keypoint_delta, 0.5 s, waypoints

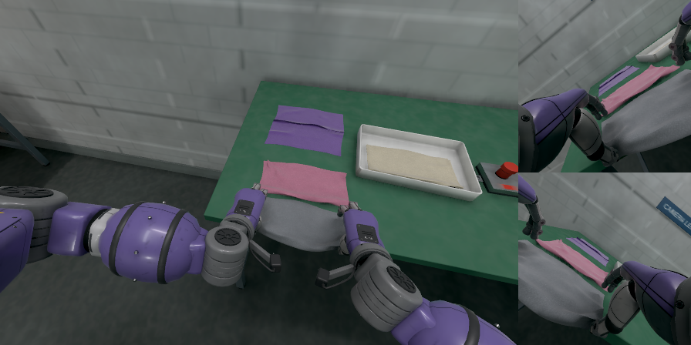R 197 510 247, 7 93 35, 19 -36 91, 65, tips 15 7 124, 24 87 125, 7 87 125, -10 40 66. L -5 512 298, 7 93 35, -19 36 -91, 65, tips 15 -7 125, 24 -87 125, 6 -86 125, -10 -40 66. Base. Head 12 50. Camera 540, 0 77 64, 100 0 0

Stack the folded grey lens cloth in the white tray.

R499500501503496505498510481t500508500i500492500m500493500r500500500 L499499498502496506497507484t500495500i500509500m500507500r500500500 B500500500
